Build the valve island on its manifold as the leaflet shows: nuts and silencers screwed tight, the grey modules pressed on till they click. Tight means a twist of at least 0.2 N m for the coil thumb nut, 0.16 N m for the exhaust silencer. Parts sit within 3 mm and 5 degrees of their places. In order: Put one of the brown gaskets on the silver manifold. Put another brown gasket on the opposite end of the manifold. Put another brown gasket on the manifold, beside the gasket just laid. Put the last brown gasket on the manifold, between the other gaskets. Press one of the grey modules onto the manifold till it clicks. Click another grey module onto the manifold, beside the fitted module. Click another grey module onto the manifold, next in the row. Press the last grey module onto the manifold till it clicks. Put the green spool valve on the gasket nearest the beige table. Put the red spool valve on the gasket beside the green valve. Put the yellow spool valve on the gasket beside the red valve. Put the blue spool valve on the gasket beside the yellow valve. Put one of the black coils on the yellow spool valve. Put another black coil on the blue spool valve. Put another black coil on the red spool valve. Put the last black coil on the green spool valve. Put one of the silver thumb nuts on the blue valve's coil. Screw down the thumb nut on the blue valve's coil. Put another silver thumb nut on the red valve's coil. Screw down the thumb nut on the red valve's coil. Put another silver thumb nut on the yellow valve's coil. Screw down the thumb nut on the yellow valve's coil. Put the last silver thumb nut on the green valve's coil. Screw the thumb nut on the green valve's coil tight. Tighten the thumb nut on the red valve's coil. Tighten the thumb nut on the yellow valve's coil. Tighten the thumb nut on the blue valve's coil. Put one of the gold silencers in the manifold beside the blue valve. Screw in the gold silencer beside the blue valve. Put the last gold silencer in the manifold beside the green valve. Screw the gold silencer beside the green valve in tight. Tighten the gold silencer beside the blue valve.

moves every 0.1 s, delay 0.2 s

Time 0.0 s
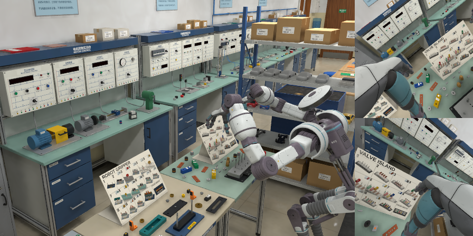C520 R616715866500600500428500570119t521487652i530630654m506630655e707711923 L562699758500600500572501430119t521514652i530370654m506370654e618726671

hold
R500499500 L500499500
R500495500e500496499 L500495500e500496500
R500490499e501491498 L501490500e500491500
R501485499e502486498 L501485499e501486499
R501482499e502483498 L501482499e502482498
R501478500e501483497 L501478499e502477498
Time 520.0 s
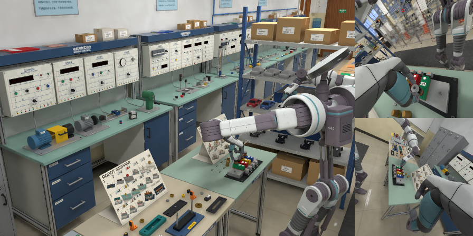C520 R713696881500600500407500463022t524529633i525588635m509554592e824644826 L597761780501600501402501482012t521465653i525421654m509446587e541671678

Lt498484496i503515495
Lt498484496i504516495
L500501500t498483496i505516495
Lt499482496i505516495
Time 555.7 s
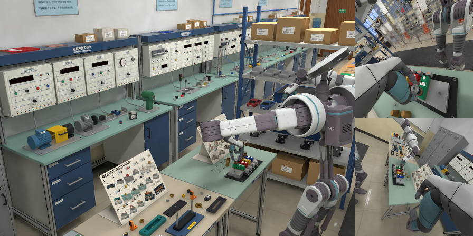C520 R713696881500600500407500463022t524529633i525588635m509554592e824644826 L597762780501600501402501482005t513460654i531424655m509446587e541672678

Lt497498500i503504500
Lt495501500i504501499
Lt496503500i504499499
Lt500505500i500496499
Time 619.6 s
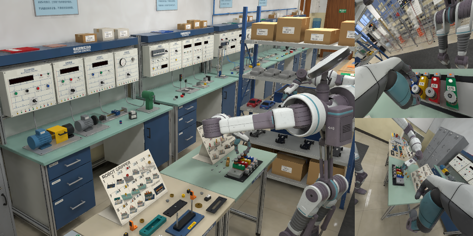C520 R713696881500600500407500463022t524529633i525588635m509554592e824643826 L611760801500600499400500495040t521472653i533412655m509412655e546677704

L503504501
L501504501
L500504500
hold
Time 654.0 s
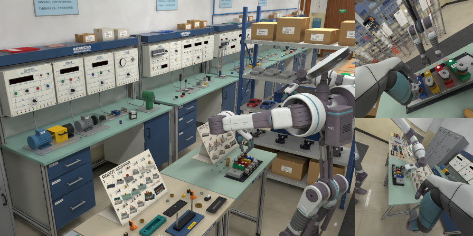C520 R713696881500600500407500463022t524529633i525588635m509554592e824644826 L619762813501600501413500549013t522460653i535423655m508430653e557682730

L500500498500511500500
L500499498500510500500
L500499498500507500500
L499500498500506500500
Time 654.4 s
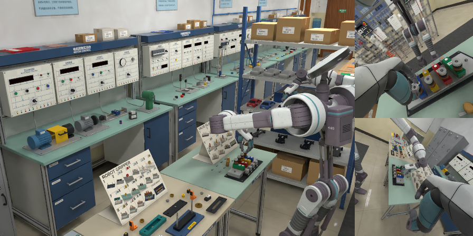C520 R713696882500600500407500463022t524529633i525588635m509554592e824644826 L619762813501600501419500559013t523460653i534422655m508430653e558682732

L499500498500506501500e502495506
L499500498500505501500t497478492i497516495m501502499
L499499498499504500500
L499500498499503500500
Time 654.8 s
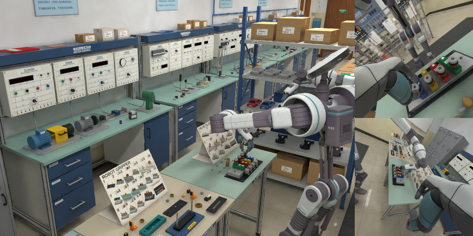C520 R713696881500600500407500463022t524529633i525588635m509554592e824643826 L620762813500600501425499566013t524460653i534422655m508430653e560681735

hold
Lt504479493i497518494m500503499
hold
hold
hold
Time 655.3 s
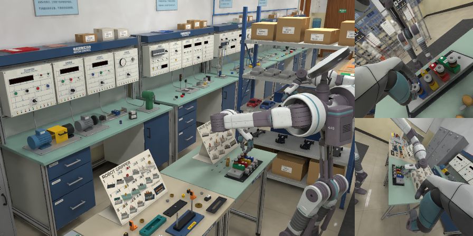C520 R714696882500600500407500463022t524529633i525588635m509554592e824643826 L620762813501600500426500567011t517458652i534422655m509431653e560681736

hold
L498500497500506500500t506479494i497519494m500502500
L498500497500512500500
L498500498500514501500
L498500498500514501500
L497500497500514501500
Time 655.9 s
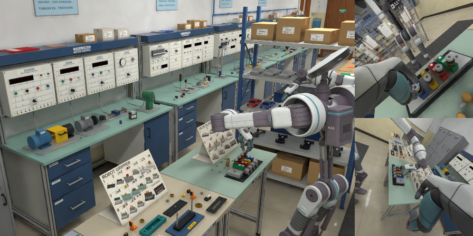C520 R714696882500600500407500463022t524529633i525588635m509554592e824643826 L620762813501600501434500575011t519458653i534422655m508432653e562681739

L497500497500514500500t503478492i497520493m500499500
L497500498500509500500e502495506
L499500499500497500500
hold
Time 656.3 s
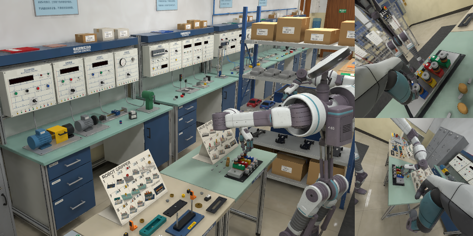C520 R714696882500600500407500463022t524529633i525588635m509554592e824643826 L620761813501600501447500585011t521459653i534421655m508433653e564680742

hold
hold
hold
L500500500
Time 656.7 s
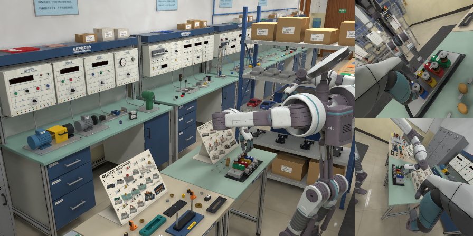C520 R713696881500600500407500463022t524529633i525588635m509554592e824644826 L620761813501600501444500583012t521459653i534421656m508432653e563680741

hold
hold
Li497521492m501499500
Lt502483495i497516495
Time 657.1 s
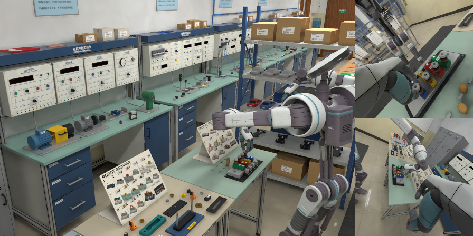C520 R713696881500600500407500463022t524529633i525588635m509554592e824644826 L620761813501600501444500583012t521458653i534421656m508432653e563680742

Lt500494498i499506498m500499500
Lt500501500i499500500m499500500
Li500499500m499499500
Lt500501500m500499500
Li500499500m500498500
Lt500502500i500498500m500496501
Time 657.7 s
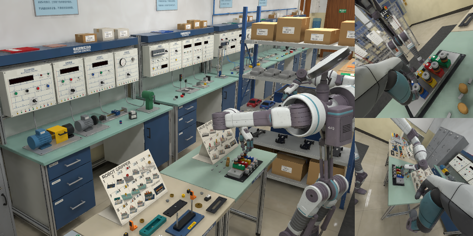C520 R713696881500600500407500463022t524529633i525588635m509554592e824644826 L620761813501600501445500583016t521461653i534418656m508431653e563680742

Lt500507500i500495499m500489501
Lt500511500i500493499m501483501
Lt500508500i500496499m501487501
Li500499500
hold
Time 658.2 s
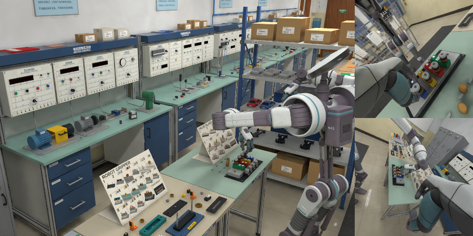C520 R713696881500600500407500463022t524529633i525588635m509554592e824644826 L620761813501600501445500583030t521467653i534414655m508420654e563680742

L500499500500499500500t500501500m500499500
L500496499500495500500
L499494499500491500500m500499500
L499495499500486500500
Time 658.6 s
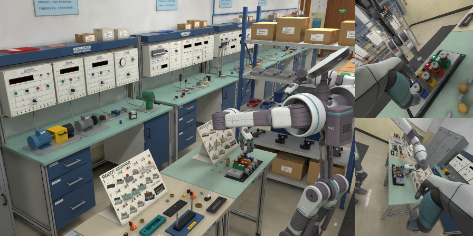C520 R713696881500600500407500463022t524529633i525588635m509554592e824644826 L620761813501600501442500582038t521471653i534413655m509413654e563680741

L499498499500483500500
L499500499500482500500
L499500500500482500500e491500486
L500499500500482500500
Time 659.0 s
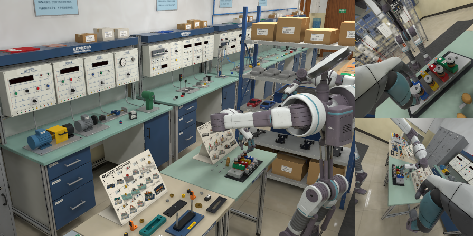C520 R713696881500600500407500463022t524529633i525588635m509554592e824644826 L620760812500600501428500569039t521471653i534413655m509412654e561680737

L499500500500482500500
L499500500500482500500
L499500499500482500500
L500500499500482499500e492499482
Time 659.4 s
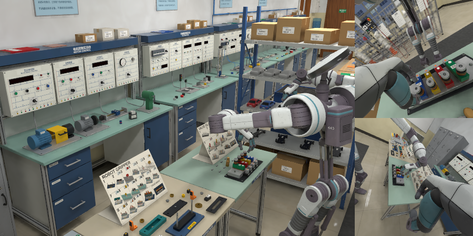C520 R713696881500600500407500463022t524529633i525588635m509554592e824644826 L620760813499600500412499548039t521471653i534413655m509412654e557681731

L499500499501482499500
L499499500501482500500
L499501498500483500500
L500500500500484499500
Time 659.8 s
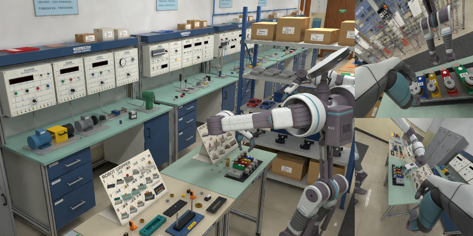C520 R713696881500600500407500463022t524529633i525588635m509554592e824643826 L619760812499600500402499520039t521471653i534413655m509412654e553681722

L499500500501486499500
L499501500501488500500
L500500499500491500500e495497491
L500499499500495500500
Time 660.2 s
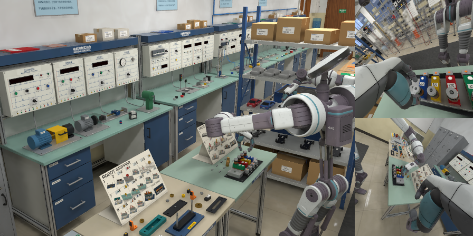C520 R713696881500600500407500463022t524529633i525588635m509554592e824643826 L619760812500600500400500502039t521471653i534413655m509412654e551681717

L500500500
hold
hold
L500502500500499499500
L501503500
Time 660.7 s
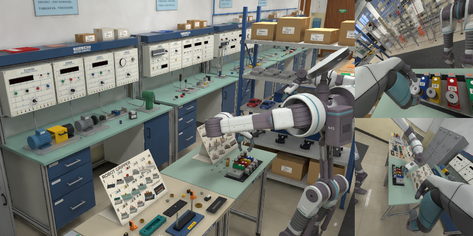C520 R713695881500600500407500463022t524529633i525588635m509554592e824644826 L619760812499600500400499495039t521471653i534413655m509412654e550681715

L500504500
L500504501
L500503500
L501502500
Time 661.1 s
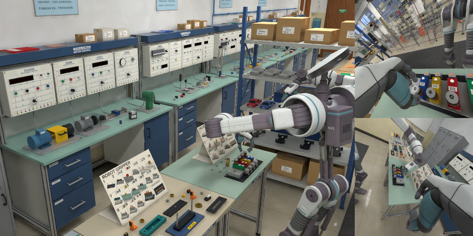C520 R713696881500600500407500463022t524529633i525588635m509554592e824644826 L619761812500600500400500494039t521471653i534413655m509412654e550681715

L500501500t500499500i500503500m500502500
Lt500496500i500506500m500505500
Li500506500
Lt500496501i500506500m500505500
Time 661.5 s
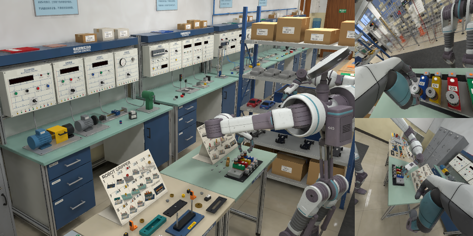C520 R713696881500600500407500463022t524529633i525588635m509554592e824644826 L619762812500600500400500494037t521471653i534414655m509413654e550682715

Lt500497501i500506500m500505500
Lt500496500i500506500m500505500
Lt500494500i500506500m500505500
Lt500494500i499502500m500505500
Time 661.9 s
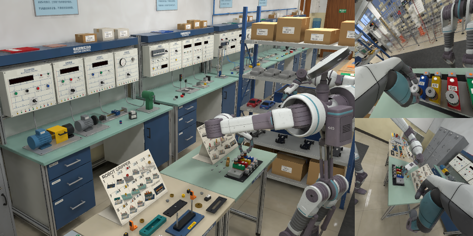C520 R713696881500600500407500463022t524529633i525588635m509554592e824644826 L619762812500600500400500494026t521467654i534421655m509419654e550682715

Lt500499500m500505500
Lt500500499m500505500
Lt500496499i500504499m500501500
Lt501487497i499508498m500503498
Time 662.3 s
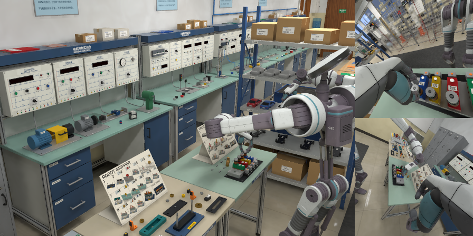C520 R713696881500600500407500463022t524529633i525588635m509554592e824644826 L619762812500600500400500494019t521464654i534423656m509425655e550682715

Lt502478494i498512496m500507496
Lt503473491i498515495m499510495
hold
L500499500500501500500i497515495
L501499500500506500500
L501499500500511500500
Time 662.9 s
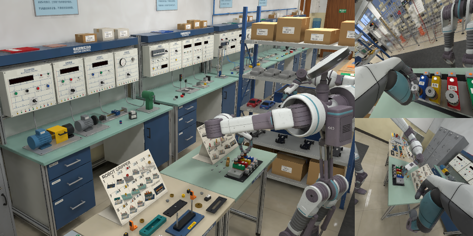C520 R713696881500600500407500463022t524529633i525588635m509554592e824644826 L619762812500600500400500494014t521461653i535425655m508428654e550682715

L501500500500513500500
L501500500500514500500
L501500500500514500500e506497515
L501500500500514500500
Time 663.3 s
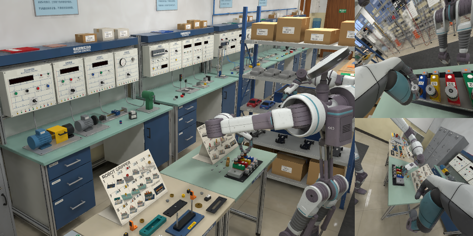C520 R713696881500600500407500463022t524529633i525588635m509554592e824644826 L619762812501600500400500506014t523461653i534424655m508429653e552683718

L501499499500514501500t498475491i497516494m500505497
L501500499499514501500
L501500499499511500500
L500499499500508500500
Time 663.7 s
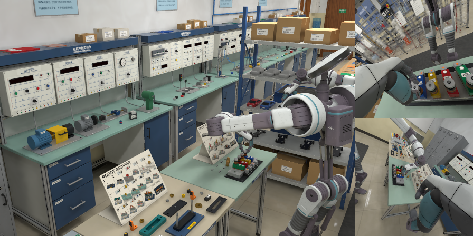C520 R713696881500600500407500463022t524529633i525588635m509554592e824643826 L619762812501600501403500526013t526461653i534423656m508430653e554682723

L500499499500506500500t494475492i498518494m501504499
L500499499500505500500
L500500499500505500500
L500500498500505501500
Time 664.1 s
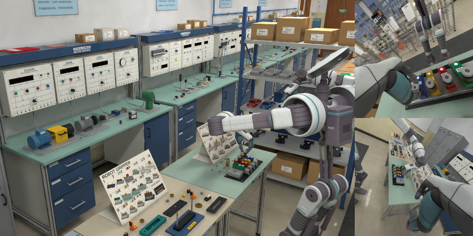C520 R713696881500600500407500463022t524529633i525588635m509554592e824643826 L619762813501600500407501538013t524460653i534422656m508430653e556682727

L500500497500505501500
L500500498500506500500
L499500498500506500500t502476492i496519494
L499500498499505500500
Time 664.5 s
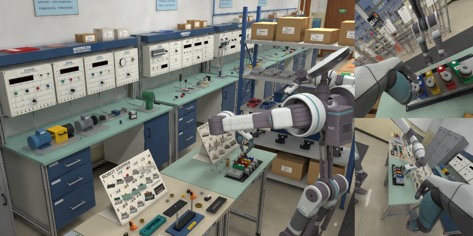C520 R713696882500600500407500463022t524529633i525588635m509554592e824643826 L620762813500600500410500543012t519460653i535423656m509431653e557682728

L500500498499505501500
L500500498500506501500
L499500498500509500500e502495507
L499500497500512500500
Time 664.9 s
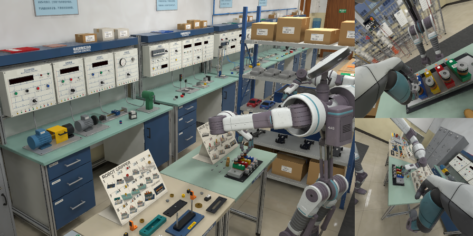C520 R713696881500600500407500463022t524529633i525588635m509554592e824643826 L620762813501600500413501549012t520460653i534422656m509431653e558683731

L499500497500514501500t507478492i497520492m500501499
L499500498500513501500
L498500498500509500500
Lt508478493m500499500
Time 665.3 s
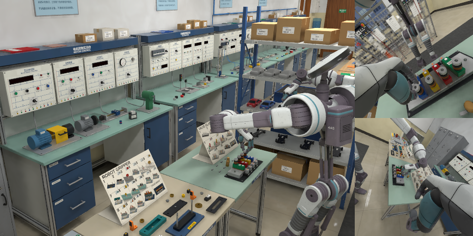C520 R714696882500600500407500463022t524529633i525588635m509554592e824644826 L620762813501600500421500562009t516458652i534423656m509433652e559681734

hold
hold
L498500497499506501500
L498500497500511501500
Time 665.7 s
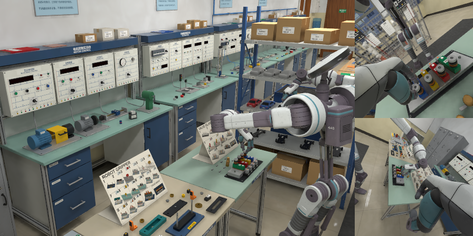C520 R713696881500600500407500463022t524529633i525588635m509554592e824644826 L620762813501600501426500568010t518458652i535423655m508432652e560681736

L498500497500514501500
L498500497500514501500t508477492i496521492
L498500498499514500500e505494511
L497500498499514500500
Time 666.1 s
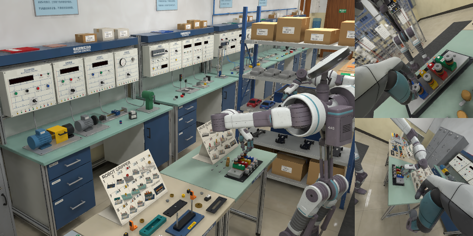C520 R714696882500600500407500463022t524529633i525588635m509554592e824644826 L620762813501600501435500576011t519459653i535422655m508433652e562681739

L497500498500509501500m500498501
L497500497500504501500
hold
hold
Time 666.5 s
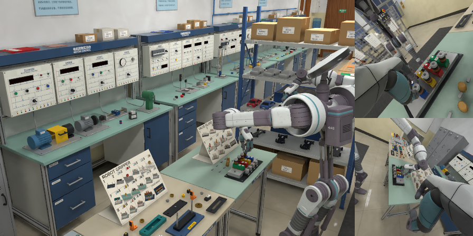C520 R714696882500600500407500463022t524529633i525588635m509554592e824644826 L620762813501600500449500586011t521459653i535422656m508433652e564680743

L500500499500500500500
hold
L499500499
hold
L500500500
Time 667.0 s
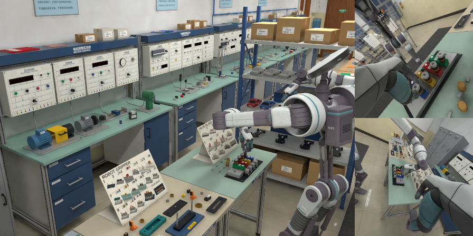C520 R713696881500600500407500463022t524529633i525588635m509554592e824644826 L620762813501600500449500586012t521459653i536422655m508432652e564680743

Li495522492m501499501
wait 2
Lt505478492i495521492
Lt503489497i497511497
Lt500501500i500501500
Li500499500
Lm500499500
Lt500500499i500500499m500498500
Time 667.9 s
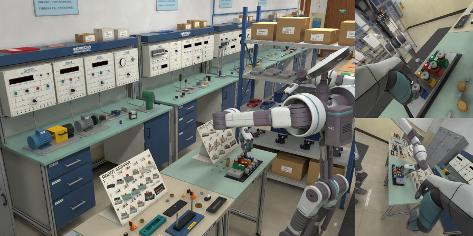C520 R713696881500600500407500463022t524529633i525588635m509554592e824644826 L620761813501600500449500586015t521461653i536420656m509430653e564680743

Lt500501500i500499500m500497500
Lt500505500i500496500m500493500
Lt500509500i499493499m500486500
Lt500509500i498493499m500485501
Lt500505500i498497499m500491501
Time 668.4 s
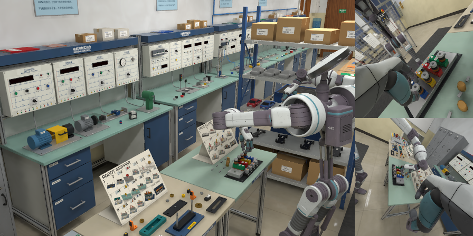C520 R713696881500600500407500463022t524529633i525588635m509554592e824644826 L620762813501600500449500586026t521466653i536416655m509422653e564680743

Lm500497501
hold
L499498499500497500500t501501500i500499500m500499500
L498494498500492501500m500499500
L497494498500487501500
